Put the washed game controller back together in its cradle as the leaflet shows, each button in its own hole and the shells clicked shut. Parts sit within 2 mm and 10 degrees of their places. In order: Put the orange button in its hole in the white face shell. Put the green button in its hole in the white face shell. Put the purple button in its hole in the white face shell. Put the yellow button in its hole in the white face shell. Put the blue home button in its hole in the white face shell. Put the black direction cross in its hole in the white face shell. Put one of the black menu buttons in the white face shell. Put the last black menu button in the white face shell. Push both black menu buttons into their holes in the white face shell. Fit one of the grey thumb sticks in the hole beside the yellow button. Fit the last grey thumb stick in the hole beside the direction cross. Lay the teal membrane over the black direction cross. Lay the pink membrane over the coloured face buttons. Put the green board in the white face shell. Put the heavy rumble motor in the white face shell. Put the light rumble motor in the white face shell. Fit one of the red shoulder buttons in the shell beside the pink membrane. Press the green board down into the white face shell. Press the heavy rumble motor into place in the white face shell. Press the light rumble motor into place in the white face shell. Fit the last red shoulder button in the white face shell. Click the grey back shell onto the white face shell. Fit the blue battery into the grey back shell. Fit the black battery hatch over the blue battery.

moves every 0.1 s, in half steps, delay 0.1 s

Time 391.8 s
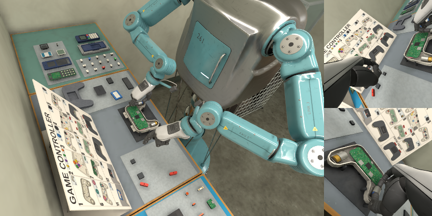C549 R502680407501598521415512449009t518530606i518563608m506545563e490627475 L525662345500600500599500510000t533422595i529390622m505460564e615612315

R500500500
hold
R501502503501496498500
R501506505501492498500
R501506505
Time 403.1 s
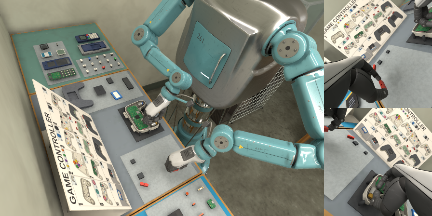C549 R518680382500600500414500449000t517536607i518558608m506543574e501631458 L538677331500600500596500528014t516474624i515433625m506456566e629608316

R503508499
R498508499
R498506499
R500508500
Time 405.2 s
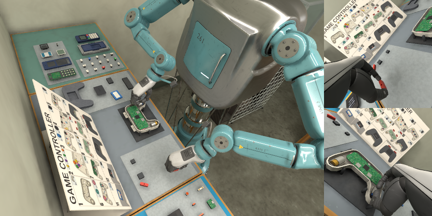C549 R503681408500600500414500449000t518536607i519558608m506543574e490627486 L539677331500600500596500528014t516474624i515433625m506456566e629608316

R500508500
R500510500
Rt499500500
hold
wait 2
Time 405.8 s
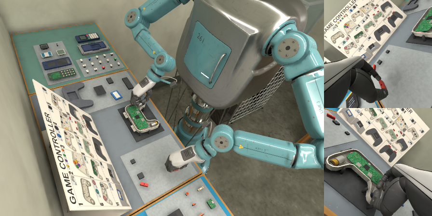C549 R502682408499600500414499449000t517536606i519557607m506543574e490628486 L539677331500600500596500528014t516474624i515433625m506456566e629608316

R500510500t500499501
Rt500501500i500498500
Rt501504499i501496499m500500497
R502510501t501505498i501495498
Rm500500497
R503506502t501501500i500499500m500500497 L497498501
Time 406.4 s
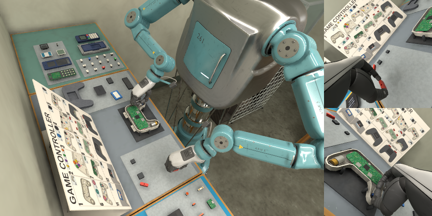C549 R502682407499600500414499449000t518540604i520554606m506543571e490628486 L538677331500600500596500528014t516474624i515433625m506456566e629608316

R501494505t500499501i499501501m500500497 L492490509500502500500
R498478511501504498500m500500497 L484484518500506500500
R488466530500514500500t499496502i499504502m500500503 L472486530500516500500e474506496
R479464550500524500500 L463492538500528500500
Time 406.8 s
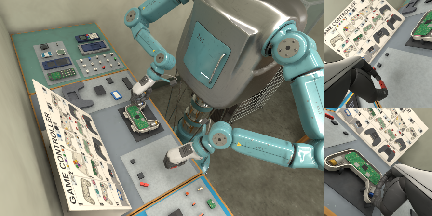C549 R502679409500600500413500451000t518539605i519555606m507543568e490627487 L536674334500600500597500525014t516474624i515433625m506456566e627609316

R473472563500530500500e493486542 L461496542500534500500
R474480566500530500500m500500502e493484545 L463498541500536500500
R478486559500524500500m500500502 L467500539500536500500
R483490548502520501500m500500502 L467500539502536501500
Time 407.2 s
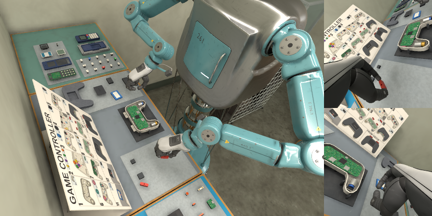C549 R496674423500600499405500470000t517536606i518558608m507543572e489624496 L528674343500600500600500500014t516474624i515433625m506456566e619611316

R489494533502512501500m500501502 L465500537500536500500
R493496519500506500500 L464500539500536500500
L465500537502536501500
L465500537502536501500
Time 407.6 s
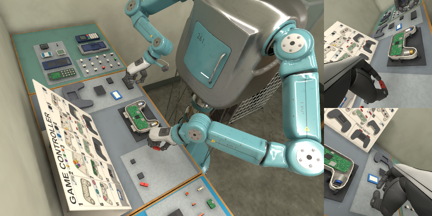C549 R494672429500600500403500478000t517536606i518558608m507544574e489623502 L520674351500600500596500473014t516474624i515433625m506456566e610613316

L465500537500536500500
R500500500 L465502537500536500500
L464502536500536500500
L464502536500536500500
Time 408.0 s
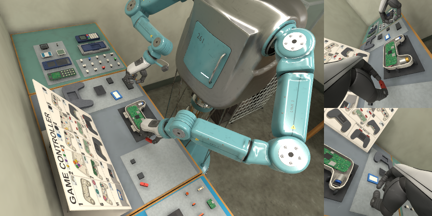C549 R494672429500600500403500478000t517536606i518558608m507544574e489623502 L513674359500600500585500448014t516474624i515433625m506456566e599614317

L463500538500536500500
L464500539500536500500
L464500539500536500500
L464502539500534500500
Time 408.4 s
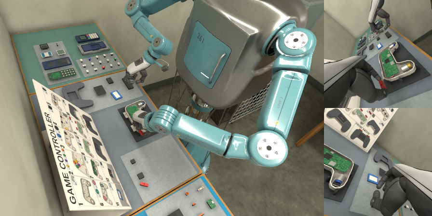C549 R494672429500600500403500478000t517536606i518558608m507544574e489623502 L505674368500600500568500427014t516474624i515433625m506456566e586615321

L464502539499528502500
L466506536499522502500
L478510524500512500500
L490514513500504500500
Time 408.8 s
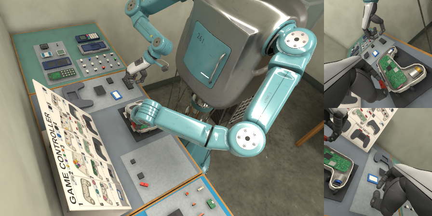C549 R494672429500600500403500478000t517536606i518558608m507544574e489623502 L498675376500600500552500415014t516474624i515433625m506456566e574616327

hold
L500504500
hold
hold
L502506501
